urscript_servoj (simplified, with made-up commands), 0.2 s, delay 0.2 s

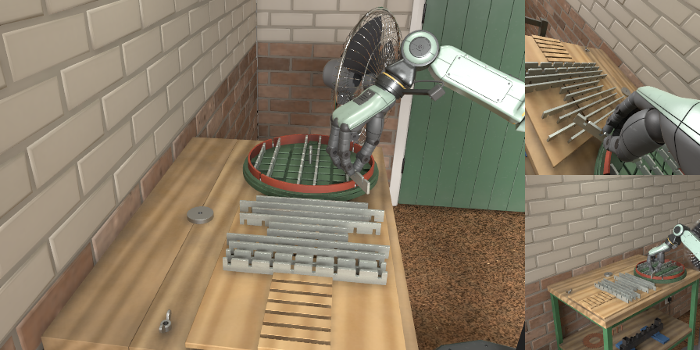R joints 35 -11 124 25 -82 -38, 443 -129 88, 4 1 -100, 99 11 4, 0, tips 20 48 147, 30 67 149, 8 67 149, -14 51 67. Torso joints 768. Base. Camera 776 733 514, -14 -88 -44, -99 16 -1
servoj([0.6112, -0.1993, 2.1654, 0.4386, -1.4308, -0.6604])
rq_move(255)
set_thumb([0.020, 0.048, 0.147])
set_index([0.030, 0.067, 0.149])
set_middle([0.008, 0.067, 0.149])
set_ring([-0.014, 0.051, 0.067])
set_torso([0.768])
set_base([0.000, 0.000, 0.0000])

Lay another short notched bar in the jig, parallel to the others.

servoj([0.8230, -0.2530, 2.1959, 0.4107, -1.3836, -0.6311])
set_thumb([0.022, 0.064, 0.142])
set_index([0.028, 0.059, 0.146])
set_middle([0.008, 0.060, 0.145])
set_base([0.000, 0.000, -0.0001])
